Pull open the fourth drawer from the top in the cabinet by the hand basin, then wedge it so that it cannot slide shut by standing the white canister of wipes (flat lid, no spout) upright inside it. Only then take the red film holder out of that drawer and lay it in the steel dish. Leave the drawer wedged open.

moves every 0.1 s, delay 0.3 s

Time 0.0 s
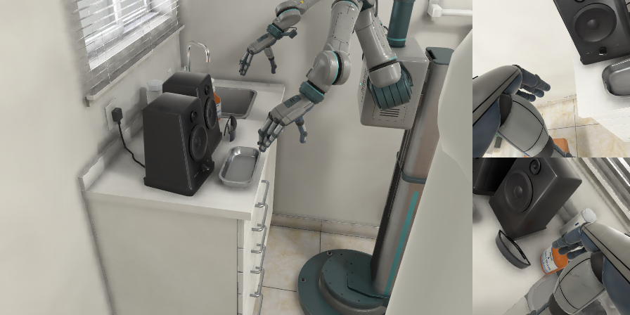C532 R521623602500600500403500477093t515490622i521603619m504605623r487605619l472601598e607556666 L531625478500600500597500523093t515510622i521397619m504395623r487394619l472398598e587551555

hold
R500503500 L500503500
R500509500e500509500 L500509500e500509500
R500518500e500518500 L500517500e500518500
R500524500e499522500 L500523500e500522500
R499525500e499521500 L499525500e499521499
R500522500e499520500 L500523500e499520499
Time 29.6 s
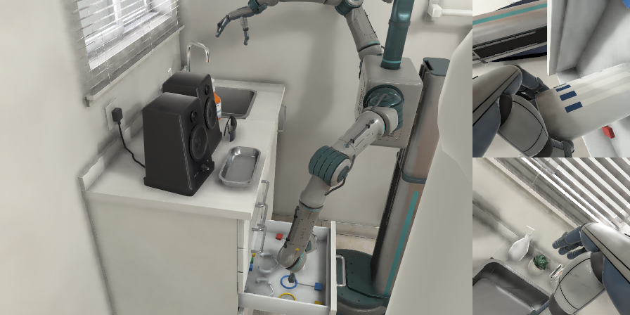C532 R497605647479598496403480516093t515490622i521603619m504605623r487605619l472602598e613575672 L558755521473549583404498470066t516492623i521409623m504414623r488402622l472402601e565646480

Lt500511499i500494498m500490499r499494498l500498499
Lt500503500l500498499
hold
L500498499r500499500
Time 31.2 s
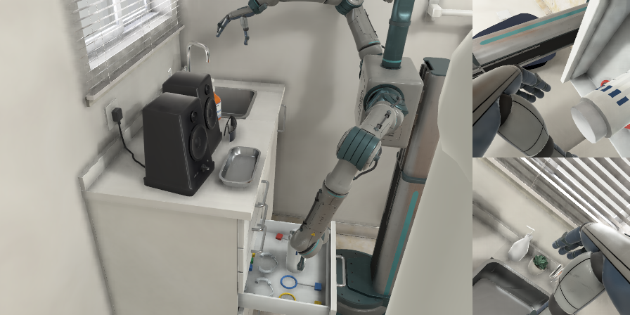C532 R497605647479598496403480516093t515490622i521603619m504605623r487605619l472602598e613575672 L565736515470547583406473480093t515508622i521398619m504397622r487396620l471400599e579621467

L508511530491508521500
L507511529490508520500
L506509527490507520500
L505508525489507520500
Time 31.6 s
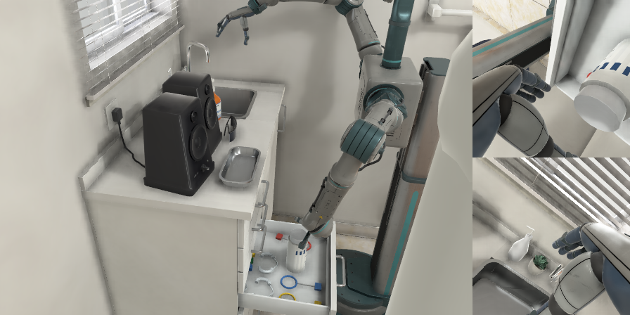C532 R497605646479598496403480516093t515490622i521603619m504605623r487605619l472602598e613575672 L569739528464545582419442496093t515508622i521398619m504397622r487396620l471400599e580620467

L504506522488507520500
L503505521488508520500
Re499500500 L500504519488508519500e477517515
L498505517487507518500e469516522
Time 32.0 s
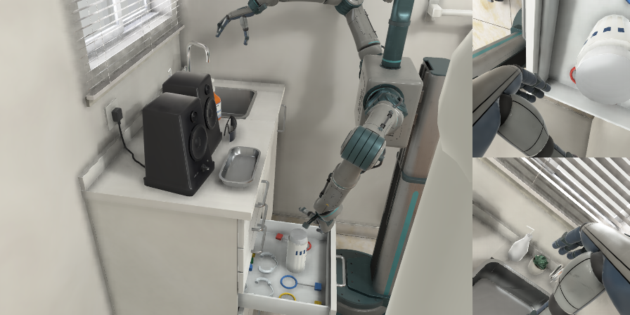C532 R497605646479598496403480516093t515490622i521603619m504605623r487605619l472602598e613575672 L571743539460545580441420516093t515508622i521398619m504397622r487396620l471400599e579626467

L496505517486507517500
L495506515484508516500
L493506513482508514500
L492505511481507512500
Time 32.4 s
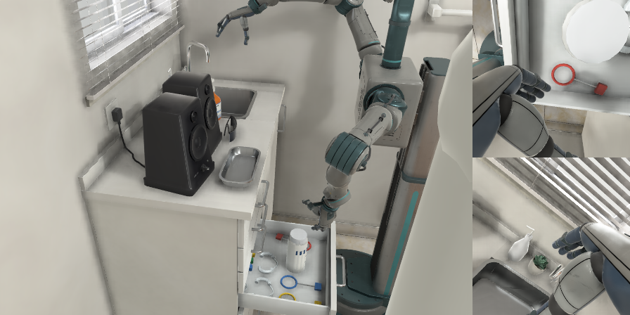C532 R497605646479598496403480516093t515490622i521603619m504605623r487605619l472602598e613575672 L571745548456547577470412537093t515508622i521398619m504397622r487396620l471400599e566634476

L491504509479507510500
L490503508478507508500
L489502506477507506500
L486501504477507504500
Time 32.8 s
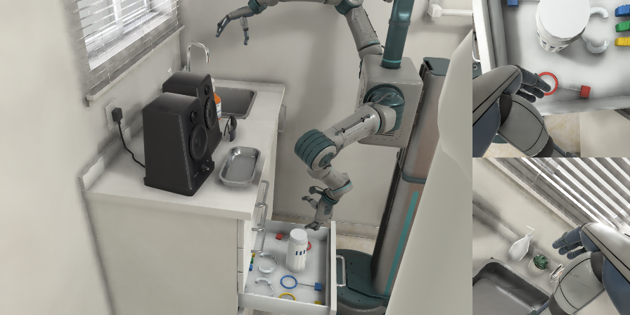C532 R497605646479598496403480516093t515490622i521603619m504605623r487605619l472602598e613575672 L569748553455558568494422562093t515508622i521398619m504397622r487397620l471400599e551640498

L484501504476506501500
L483502503476505498500
L482503501477506496500
L480505499477506495500
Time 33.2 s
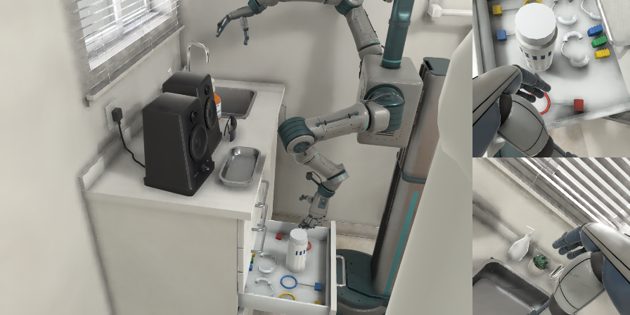C532 R497605647479598496403480516093t515490622i521603619m504605623r487605619l472602598e613575672 L564749556457575551509447585093t515508622i521398619m504397622r487397620l471400599e545640520

L480510495478505493500
L480514493479505492500
L483517492483504493500
L487517492488503494500
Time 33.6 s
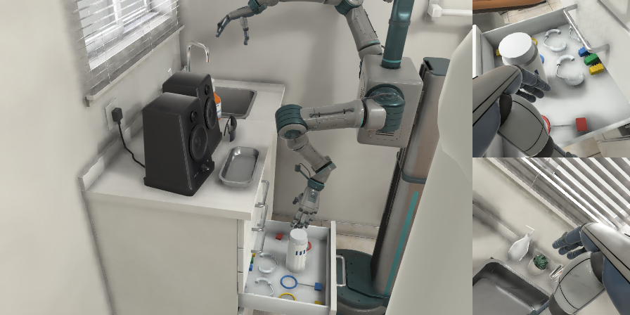C532 R497605647479598496403480516093t515490622i521603619m504605623r487605619l472602598e613575672 L557752555466591525515479597093t515508622i521398619m504397622r487397620l471400599e544638533

L493511495494502497500
L498504498498501499500
hold
hold
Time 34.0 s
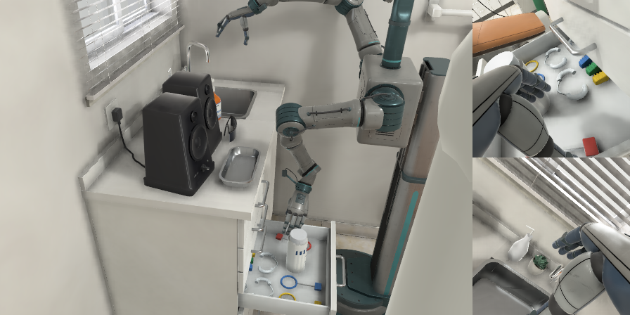C532 R497605647479598496403480516093t515490622i521603619m504605623r487605619l472602598e613575672 L550759551476597505519500598093t515508622i521398619m504397622r487397620l471400599e545642538

hold
Li499500500m500504501r500501500
Li497499500m500524499r500515502l501505502
Lt500501500i496499500m501545489r501543496l502524506
Lt500502500i496499499m502552476r502559477l506553495
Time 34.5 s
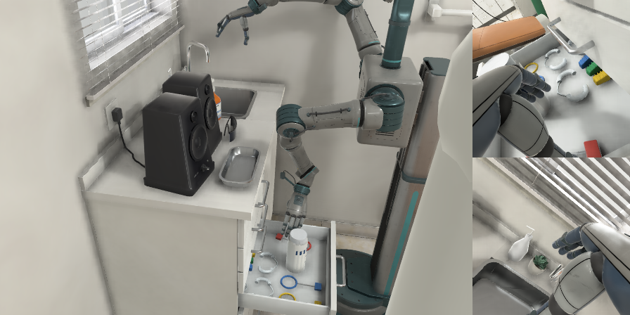C532 R497605647479598496403480516093t515490622i521603619m504605623r487605619l472602598e613575672 L550760551477597504520500598093t515508622i521398619m504398623r487397620l471400599e545642538

Lm502541467r503554459l509558476
Li498499500r503529468l508540467
Lr501510483l505516478
Lm500503495r501502496
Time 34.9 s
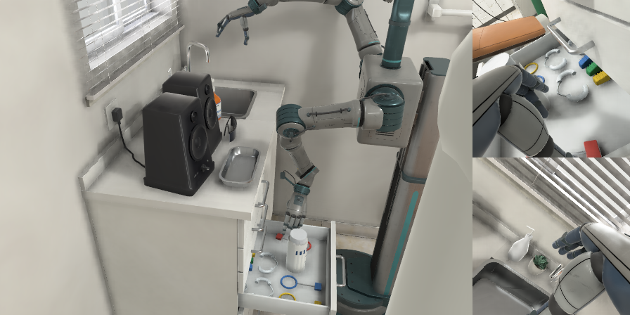C532 R497605647479598496403480516093t515490622i521603619m504605623r487605619l472602598e613575672 L550760551476597504520500598069t515510622i517397619m505454601r489458600l477451597e545642538

L500501500r500501494l502501495
L501508496r501501497l501501498
L502516492r500501497l501501498
L503522491r500501498l500500499
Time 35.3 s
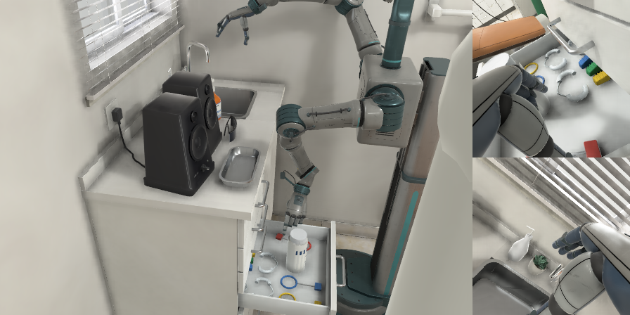C532 R497605647479598496403480516093t515490622i521603619m504605623r487605619l472602598e613575672 L550760551476597504520500598065t515510622i516396618m506463588r491468582l481467574e545642538

L503526493
L502527497
L500526499r500500499
L500523499l501500500
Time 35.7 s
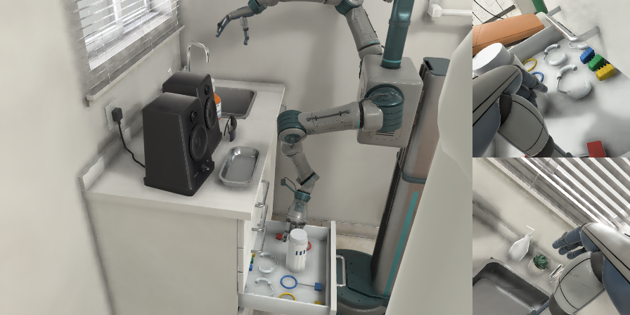C532 R497605646479598496403480516093t515490622i521603619m504605623r487605619l472602598e613575672 L551769548476597504520501598065t515510622i516396618m506463587r491469579l481468571e547650538

L500519500501500500500
L500516500r500500499
L500513500
L500509500
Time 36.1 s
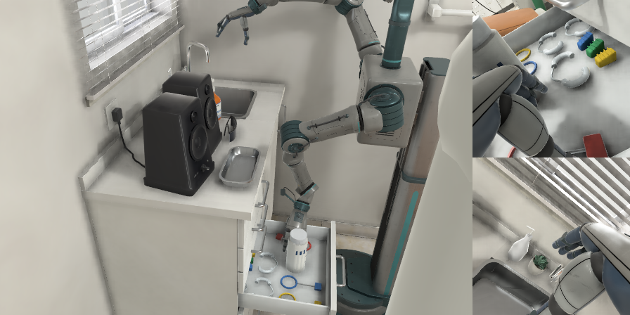C532 R497605647479598496403480516093t515490622i521603619m504605623r487605619l472602598e613575672 L551779547476597505520500598065t515510622i516396618m506463587r491469579l482468571e550658539

L501505500t500495500i500504501
hold
L500501499t500491500i500508502
L499501498t499488500i499508502
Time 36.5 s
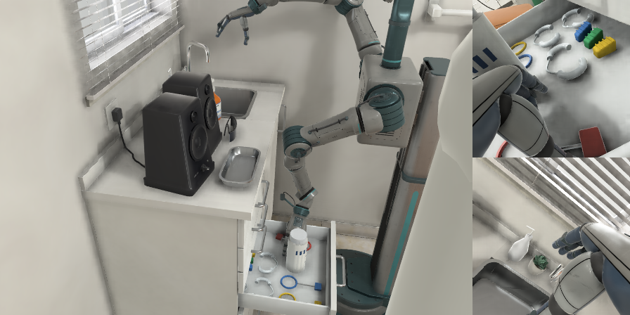C532 R497605647479598496403480516093t515490622i521603619m504605623r487605619l472602598e613575672 L551784547476597505520500598064t515509622i516397619m506463587r491469579l482468571e552662539

L499501497t499488500
L499501496t499488500i500504501
Lt499488500i500506501
L500501498t499489500i500506501
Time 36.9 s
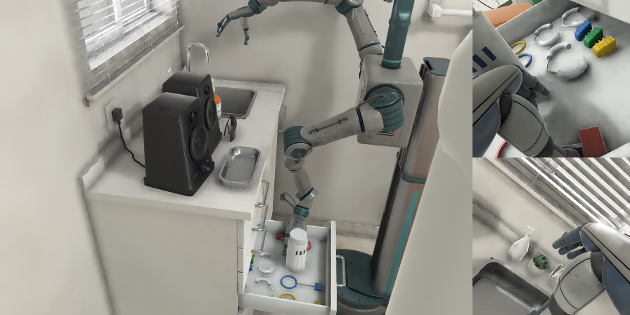C532 R497605647479598496403480516093t515490622i521603619m504605623r487605619l472602598e613575672 L551784547476597506520499598050t516500622i515407621m506463587r491469579l482468571e552661539

L500501497t499490500i500510501
Lt499492500i500513501
Lt499493500
Lt499493500i500508500
